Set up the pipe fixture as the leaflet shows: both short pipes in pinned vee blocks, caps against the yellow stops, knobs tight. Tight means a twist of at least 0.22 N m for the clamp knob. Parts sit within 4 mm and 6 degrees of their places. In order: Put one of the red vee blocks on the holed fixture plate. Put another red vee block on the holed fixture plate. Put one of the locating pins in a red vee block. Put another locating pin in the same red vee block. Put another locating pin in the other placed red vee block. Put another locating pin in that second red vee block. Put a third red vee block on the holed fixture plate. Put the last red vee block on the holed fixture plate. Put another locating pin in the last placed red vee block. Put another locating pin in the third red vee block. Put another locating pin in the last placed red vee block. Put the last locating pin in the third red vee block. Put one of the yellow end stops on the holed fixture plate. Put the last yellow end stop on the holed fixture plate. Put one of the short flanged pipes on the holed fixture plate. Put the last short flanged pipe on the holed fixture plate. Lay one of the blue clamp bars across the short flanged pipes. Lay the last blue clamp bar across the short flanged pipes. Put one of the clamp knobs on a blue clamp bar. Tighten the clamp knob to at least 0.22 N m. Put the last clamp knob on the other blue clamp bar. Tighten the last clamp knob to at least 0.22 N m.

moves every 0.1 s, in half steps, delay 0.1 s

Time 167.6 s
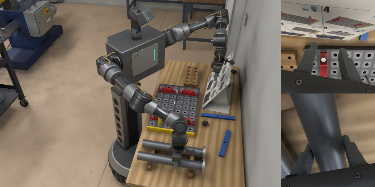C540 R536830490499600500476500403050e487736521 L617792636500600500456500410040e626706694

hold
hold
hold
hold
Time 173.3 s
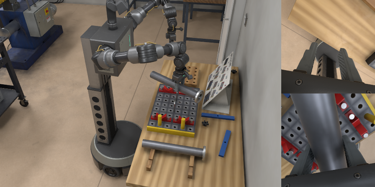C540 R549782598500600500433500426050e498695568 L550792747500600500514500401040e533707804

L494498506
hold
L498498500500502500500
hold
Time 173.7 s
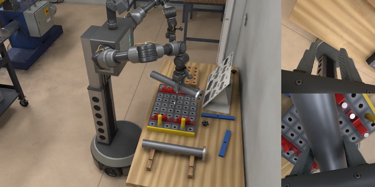C540 R549781599500600500433500425050e498694568 L549792748500600500514500401040e533707804

hold
hold
R485506513500516500500 B500500500
R473522525500532500500
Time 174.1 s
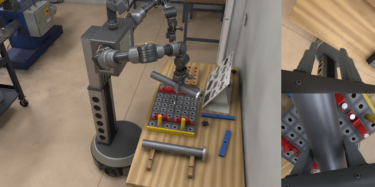C540 R549782598500600500433500425050e498694568 L549792748500600500513500401040e533707804

R464536530500542500500
R464540530500540500500
R464538532500540500500
R464538532500540500500
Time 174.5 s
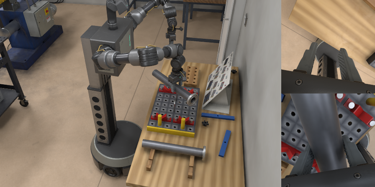C540 R544788603500600499417500445050e499699566 L549792748500600500513500401040e533707804

R462536534502540500500
R462536532502540500500
R462538530502542500500
R462540528500542500500e514528507
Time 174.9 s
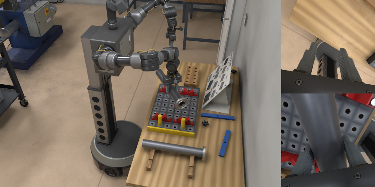C540 R537797609500600500405500470050e501706565 L549792748500600500513500401040e533707804

R464540528500540500500e514528507
R465540526500540500500e514532507
R469542524502540500500e512534505
R471544521502538502500e512534505
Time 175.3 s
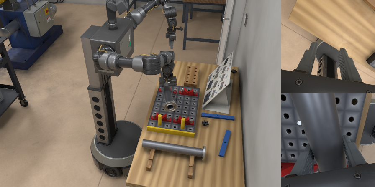C540 R530807615500600499400500503050e505714566 L549792748500600500513500401040e533707804

R479540513500530502500
R488532505500522500500
R496516504500512500500
R498502502500506500500
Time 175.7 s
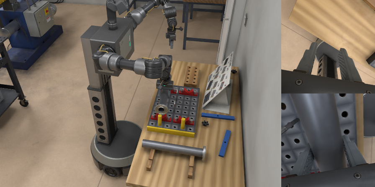C540 R527815617500600500403500523050e506720566 L549792748500600500513500401040e533707804

hold
hold
R498504494
R499516488
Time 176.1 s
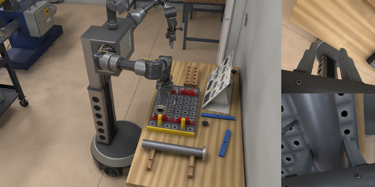C540 R527816617500600500403500524050e506720566 L549792748500600500513500401040e533707804

R497526488
R498528494
R498530498
R498528500
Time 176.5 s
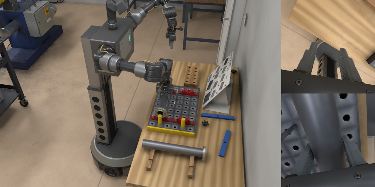C540 R527822615500600500403500524050e506726565 L549792748500600500513500401040e533707804

R498522500498500500500
R498516500
R498510500
R498508498
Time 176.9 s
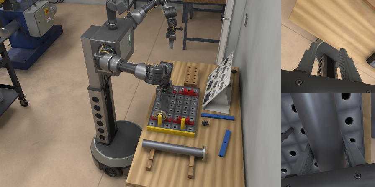C540 R527827615500600499403500524050e507729566 L549792748500600500513500401040e533707804

R498502494
R496500492
R496498492
hold
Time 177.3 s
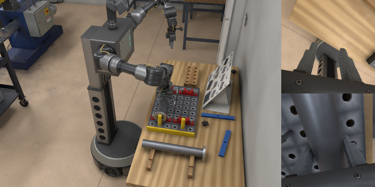C540 R526828614500600500403500524050e506730565 L549792748500600500513500401040e533707804

hold
hold
R498500500498500500520
hold
hold
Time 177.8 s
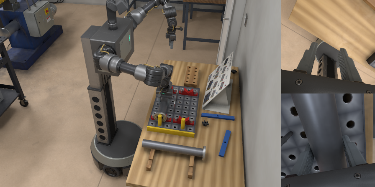C540 R526829614500600500403500524053e506730565 L549792748500600500513500401040e533707804

hold
hold
hold
R500484498
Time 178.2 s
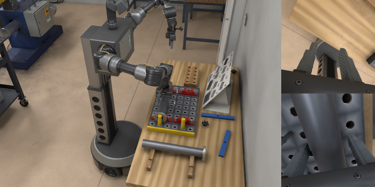C540 R526829614500600499403500524070e506730565 L549792748500600500513500401040e533707804

R500456498e494460494
R499432490500494500510e487442489
R493424476500484500500e473438473
R488434453500472500500e458446456
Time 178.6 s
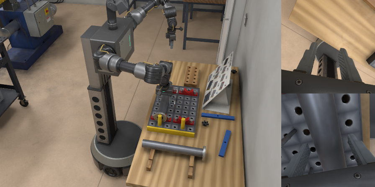C540 R526820613500600499402500522080e504722563 L549792748500600500513500401040e533707804

R486448431500462500500e447454445
R484466415500458502500
R489476409500458502500
R497484410500460500500
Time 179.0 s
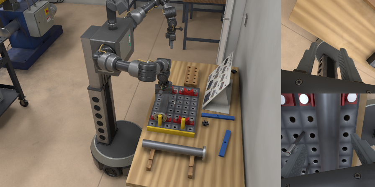C540 R524811600500600499400500497080e493715552 L549792748500600500513500401040e533707804

R505488408500458500500
R515494409500458500500
R523498409500458500500
R525504409500460500500e473498481
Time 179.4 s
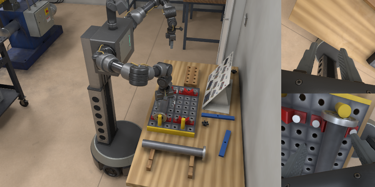C540 R525809584500600500404500473080e485715545 L549792748500600500513500401040e533707804

R527508409500458500500
R527514411498458500500
R525520413498458500500
R523522413500458500500
